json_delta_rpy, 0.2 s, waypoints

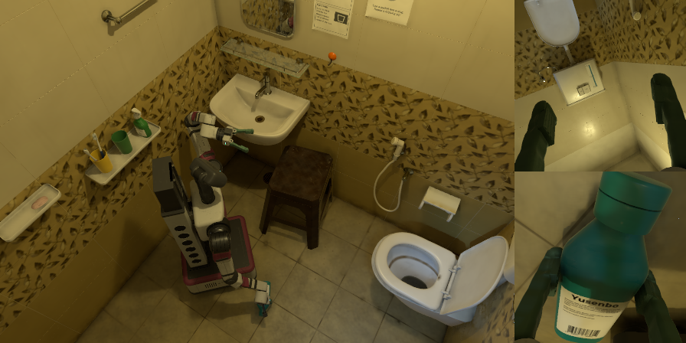R 219 -320 47, 6 19 -98, -96 28 0, 74. L 299 177 940, 90 -41 -14, 42 91 6, 100. Camera 178 -980 2260, 8 59 -81, 98 -21 -6

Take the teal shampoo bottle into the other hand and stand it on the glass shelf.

{"right": {"position": {"x": 1.0, "y": -24.3, "z": 20.9}, "rotation": {"roll": 0.3, "pitch": -0.2, "yaw": 0.0}, "grip": 0.61}, "left": {"position": {"x": -0.2, "y": 0.3, "z": -0.3}}}
